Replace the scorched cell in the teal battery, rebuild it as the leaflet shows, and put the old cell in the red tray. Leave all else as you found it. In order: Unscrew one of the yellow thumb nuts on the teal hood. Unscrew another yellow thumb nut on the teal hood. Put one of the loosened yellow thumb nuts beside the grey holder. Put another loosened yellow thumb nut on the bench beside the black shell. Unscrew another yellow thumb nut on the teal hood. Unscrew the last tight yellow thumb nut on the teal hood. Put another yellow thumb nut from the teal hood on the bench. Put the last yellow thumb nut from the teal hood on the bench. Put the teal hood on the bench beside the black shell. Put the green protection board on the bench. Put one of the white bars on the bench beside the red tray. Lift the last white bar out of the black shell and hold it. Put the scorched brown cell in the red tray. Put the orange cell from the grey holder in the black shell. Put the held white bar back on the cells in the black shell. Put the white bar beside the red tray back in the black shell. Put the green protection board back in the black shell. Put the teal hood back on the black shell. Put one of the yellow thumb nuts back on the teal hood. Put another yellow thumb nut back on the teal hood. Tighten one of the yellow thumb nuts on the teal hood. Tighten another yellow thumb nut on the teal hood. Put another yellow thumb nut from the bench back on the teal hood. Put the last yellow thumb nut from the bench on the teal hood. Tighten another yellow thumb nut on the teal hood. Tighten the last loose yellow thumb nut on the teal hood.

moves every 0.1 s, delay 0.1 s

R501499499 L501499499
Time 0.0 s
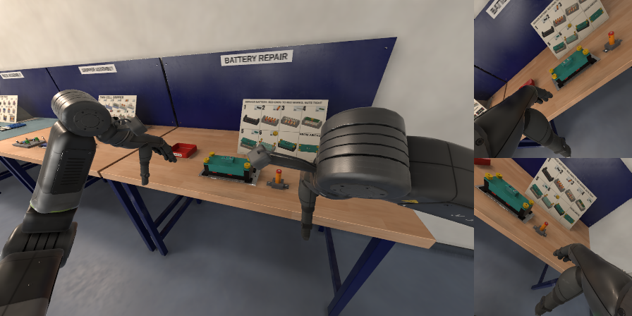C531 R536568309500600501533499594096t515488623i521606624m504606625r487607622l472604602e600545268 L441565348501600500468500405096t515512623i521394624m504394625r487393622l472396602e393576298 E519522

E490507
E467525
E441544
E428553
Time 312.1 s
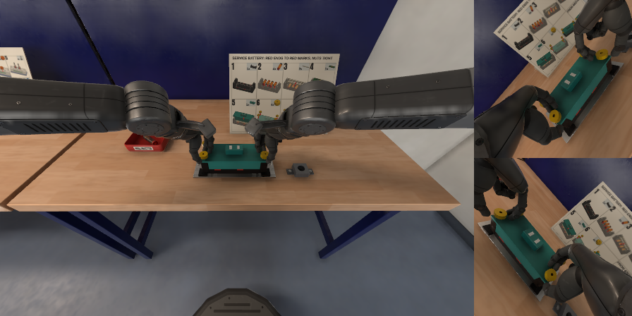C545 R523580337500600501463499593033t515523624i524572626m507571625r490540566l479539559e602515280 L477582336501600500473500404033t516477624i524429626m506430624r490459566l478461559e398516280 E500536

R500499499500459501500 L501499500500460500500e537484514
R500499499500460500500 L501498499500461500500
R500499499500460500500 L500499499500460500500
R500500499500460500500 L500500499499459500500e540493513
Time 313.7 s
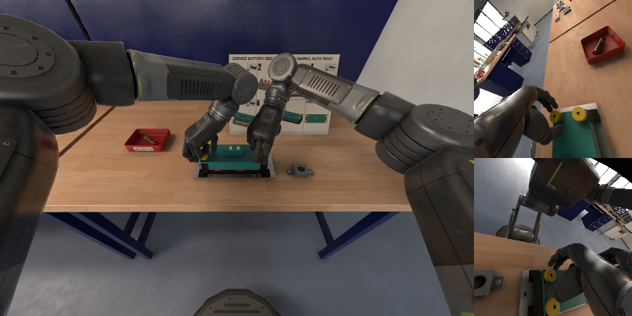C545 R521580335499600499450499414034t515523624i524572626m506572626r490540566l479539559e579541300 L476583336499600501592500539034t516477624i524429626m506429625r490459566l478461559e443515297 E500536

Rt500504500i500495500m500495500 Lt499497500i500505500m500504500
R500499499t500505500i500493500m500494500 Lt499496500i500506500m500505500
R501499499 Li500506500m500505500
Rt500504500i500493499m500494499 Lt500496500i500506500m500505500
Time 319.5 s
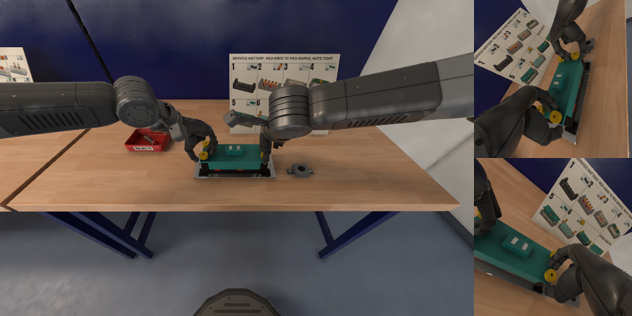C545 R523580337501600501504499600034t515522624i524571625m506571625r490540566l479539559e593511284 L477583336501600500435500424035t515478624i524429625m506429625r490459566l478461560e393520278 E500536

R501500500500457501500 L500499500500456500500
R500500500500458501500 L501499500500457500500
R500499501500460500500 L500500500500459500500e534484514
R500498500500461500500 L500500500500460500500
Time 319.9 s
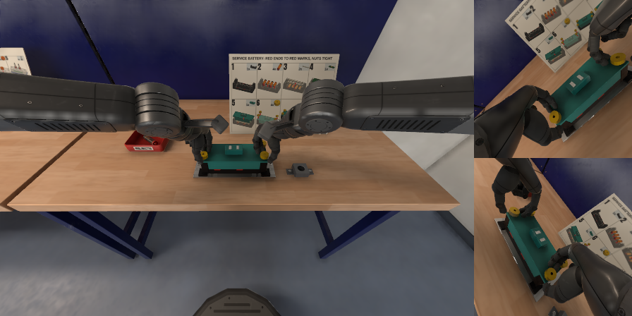C545 R523580337499600501446499584034t515522624i524571625m507571625r490540566l479539559e605519280 L477582336501600500492500400034t515478624i524429625m506430625r490460566l478461560e402514282 E500536

R500498499500460500500 L500498499500460500500e537487513
R501499499500459500500 L501499498500459500500
R501499499500458500500 L500499498499459500500e539493512
R500500499500453500500 L500500499499454500500
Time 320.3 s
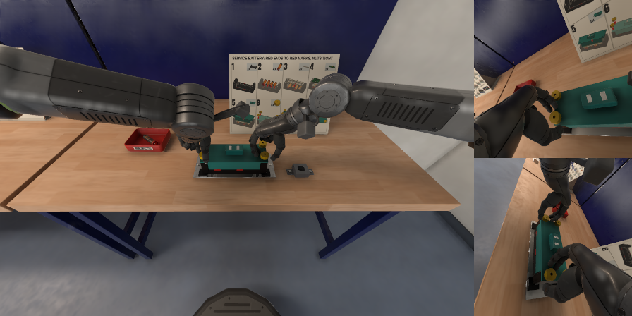C545 R522580337499600501409499541034t515522624i524571625m507571625r490540566l479539559e608530282 L476583336501600501548501412035t515478624i524429625m506429625r490460566l478461560e416509287 E500536

R499500499500449500500 L499499500500449500500
R499499499500445500500e463516528 L500500499500445500500e541507514
R499499499500443500500 L500499498499443500500
R499499499500443500500e448505526 L500499498499443500500
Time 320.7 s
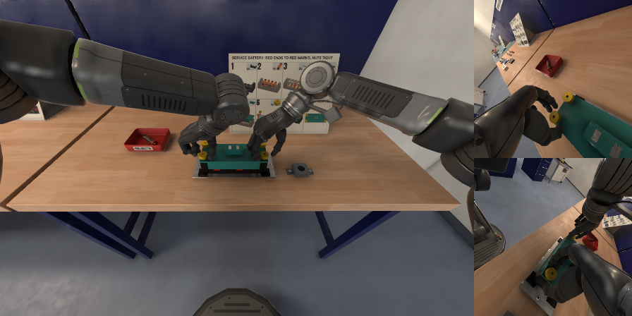C545 R522580336499600500405499470034t515522624i524571625m507572625r490540566l479539559e598539292 L476583336500600502594500467035t515478624i524429625m506429625r490460566l478461560e433509292 E500536

R499499499500445499500 L499499499500446500500
R499498499500463499500 L498499499500465500500
L498499499500486500500
R500499498501497498500 L500499498
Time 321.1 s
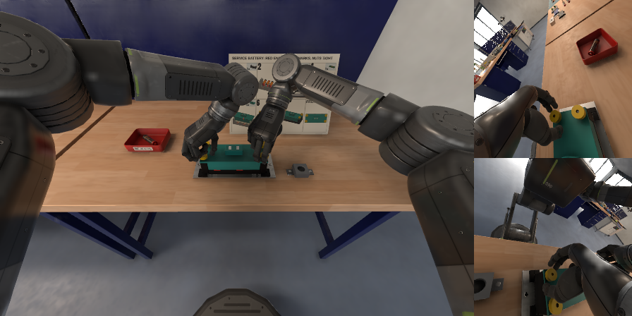C545 R522580335498600498448497415034t515522624i524571625m507572625r490540566l479539559e580541300 L475583336499600501593500537035t515478624i524429625m506429625r490460566l478461560e442515296 E500536

hold
hold
hold
Rt500505500i500495500m500495500 Lt500496500i500504500m500504500
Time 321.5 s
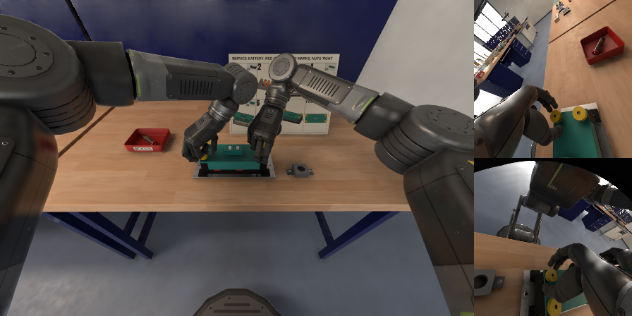C545 R522580335499600499450498413034t515522624i524571625m507572625r490540566l479539559e579541301 L475583336499600501592500539035t515478624i524429625m506429625r490460566l478461560e442516297 E500536

L499499499
Ri500495500m500495500 Li500505500m500505500
Rt500504500i500495500m500495500 L500499499t500497500i500505500m500505500
Rt500504500i500495500m500495500 Li500505500
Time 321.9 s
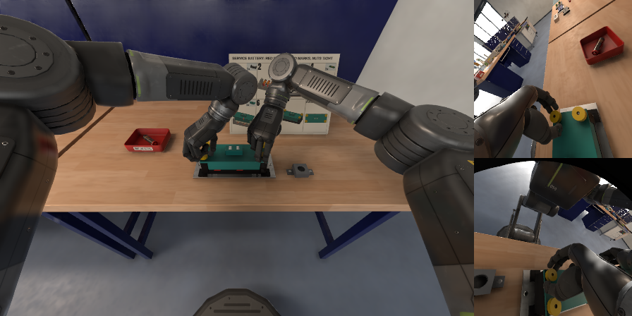C545 R522580335499600499450499413025t515527624i524567625m507567625r490540566l479539559e579541300 L475583336499600501592500538027t515475624i524433625m506433625r490460566l478461560e442516297 E500536

Rt500504500i500495500m500499500 Lt500497500i500505500m500505500
R500499500t500499500 Lt500497501i500499500m501500500
R500499500500504500500t500507498i499497499m499495498r500500499 L501499499500503500500t500497501i500499500m500499500
R500500500500523500500t501514495i498493497m499490496r500500497l500500497e521499493 L501500499500523500500t500498499i499504499m500502499e496491495
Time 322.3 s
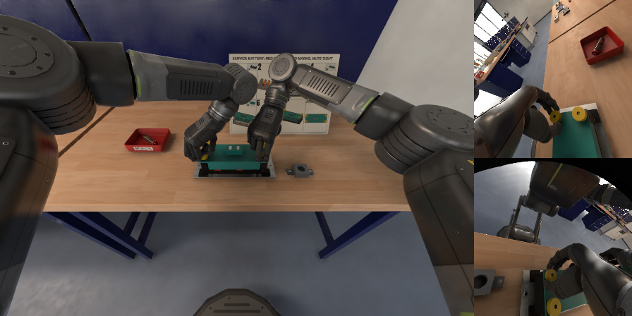C545 R522580335499600499450499413021t515529625i524563626m507566626r490540566l479539559e579541301 L475583336499600501592500538022t515472624i524436626m506436626r490460566l478461560e443516297 E500536

R500500500501544500500t501516495l501500497 L500500499500544500500t501490497i499509498m499508498r500500498l501500498
R500499499501555500500t501517495i498491497m500490496r500500497e549495478 L500499499500554500500t502483494i498513497m500511496r500500497
R499499499501558501500t501517495i498490497m500489496r500500497l501501498 L500498500500557500500t502481493i498512496m500510496l501499497
R499499500500557501500t501518494l501500498 L500498500500556499500t501481494i498513496m500510496r500500497e464491488
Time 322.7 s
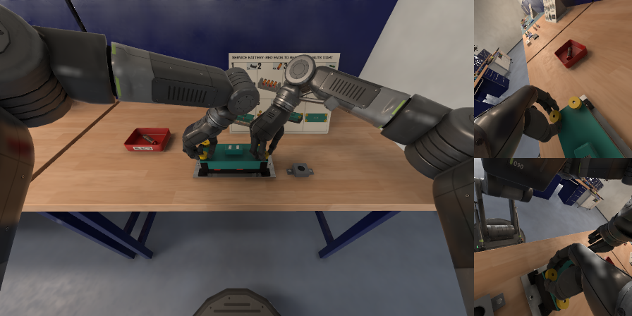C545 R521580336500600500414500450018t516531624i524563625m506564625r490540563l479539557e593540295 L476583336500600501599500487018t516470624i524437626m506437625r490460564l479461558e437511294 E500536

R500500500500555501500r500500497l500500498e533483474 L500499499500554499500r500500497l501500498
R500499501501551501500t501519494r500500497l500500498e522471476 L500498499500550500500l500500498
R500499500501545501500 L500498499500544500500r500500497l500500498
R500499500501542501500r500501497l500501498 L500498499500541500500e462506487
